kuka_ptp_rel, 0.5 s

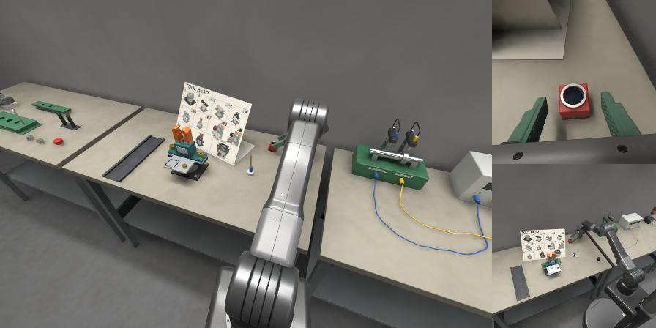R joints 11 77 31 53 72 81, 818 -21 58, 26 72 -64, 94 -34 0, 62. Torso joints 539. Base. Camera -85 11 736, 72 11 -68, 14 -99 0

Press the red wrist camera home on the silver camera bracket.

PTP_REL {A1 -1.30, A2 2.72, A3 -1.60, A4 0.48, A5 -1.67, A6 -0.18}
